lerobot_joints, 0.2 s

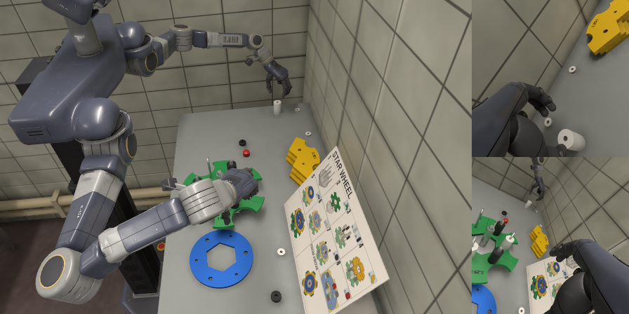R joints 94 76 -69 106 120 -82 -49, 370 -296 316, 10 19 -98, 46 86 21, 96, tips 15 -12 123, 24 106 124, 6 106 126, -10 40 66, -21 39 60. L joints 64 78 -96 52 115 -54 -57, 571 443 121, -1 -1 -100, -84 54 0, 50, tips 14 -14 124, 24 -79 125, 6 -79 125, -10 -40 66, -21 -39 59. Torso joints 691. Base. Camera 390 -835 974, -2 72 -69, 100 -5 -7
{"right_j1.pos": 94.3, "right_j2.pos": 76.0, "right_j3.pos": -69.3, "right_j4.pos": 106.4, "right_j5.pos": 120.2, "right_j6.pos": -81.6, "right_j7.pos": -49.0, "right_grip.pos": 100, "right_thumb_x.pos": 15.3, "right_thumb_y.pos": -12.2, "right_thumb_z.pos": 122.6, "right_index_x.pos": 24.0, "right_index_y.pos": 106.1, "right_index_z.pos": 124.1, "right_middle_x.pos": 6.0, "right_middle_y.pos": 105.5, "right_middle_z.pos": 125.7, "right_ring_x.pos": -9.5, "right_ring_y.pos": 40.0, "right_ring_z.pos": 65.8, "right_little_x.pos": -21.0, "right_little_y.pos": 38.9, "right_little_z.pos": 59.8, "left_j1.pos": 64.2, "left_j2.pos": 77.6, "left_j3.pos": -95.5, "left_j4.pos": 52.0, "left_j5.pos": 115.0, "left_j6.pos": -54.2, "left_j7.pos": -57.0, "left_grip.pos": 52, "left_thumb_x.pos": 14.4, "left_thumb_y.pos": -13.9, "left_thumb_z.pos": 124.1, "left_index_x.pos": 24.2, "left_index_y.pos": -79.3, "left_index_z.pos": 124.8, "left_middle_x.pos": 6.3, "left_middle_y.pos": -79.2, "left_middle_z.pos": 125.1, "left_ring_x.pos": -9.6, "left_ring_y.pos": -40.1, "left_ring_z.pos": 65.8, "left_little_x.pos": -21.4, "left_little_y.pos": -38.7, "left_little_z.pos": 59.4, "t1.pos": 691.3, "forward.pos": 0.0, "left.pos": 0.0, "turn_left.pos": 0.0}

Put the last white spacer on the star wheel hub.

{"right_j1.pos": 94.4, "right_j2.pos": 76.0, "right_j3.pos": -69.3, "right_j4.pos": 106.4, "right_j5.pos": 120.3, "right_j6.pos": -81.6, "right_j7.pos": -49.1, "right_grip.pos": 100, "right_thumb_x.pos": 15.2, "right_thumb_y.pos": -12.2, "right_thumb_z.pos": 122.6, "right_index_x.pos": 23.9, "right_index_y.pos": 105.9, "right_index_z.pos": 123.9, "right_middle_x.pos": 6.0, "right_middle_y.pos": 105.2, "right_middle_z.pos": 125.9, "right_ring_x.pos": -9.6, "right_ring_y.pos": 40.0, "right_ring_z.pos": 65.4, "right_little_x.pos": -20.8, "right_little_y.pos": 38.9, "right_little_z.pos": 59.7, "left_j1.pos": 62.4, "left_j2.pos": 75.8, "left_j3.pos": -95.4, "left_j4.pos": 47.1, "left_j5.pos": 115.3, "left_j6.pos": -52.8, "left_j7.pos": -59.0, "left_grip.pos": 52, "left_thumb_x.pos": 14.5, "left_thumb_y.pos": -13.6, "left_thumb_z.pos": 124.2, "left_index_x.pos": 24.2, "left_index_y.pos": -79.4, "left_index_z.pos": 124.8, "left_middle_x.pos": 6.2, "left_middle_y.pos": -79.5, "left_middle_z.pos": 125.1, "left_ring_x.pos": -9.7, "left_ring_y.pos": -40.1, "left_ring_z.pos": 65.8, "left_little_x.pos": -21.3, "left_little_y.pos": -38.7, "left_little_z.pos": 59.5, "t1.pos": 691.0, "forward.pos": -0.1, "left.pos": 0.1, "turn_left.pos": 0.0}
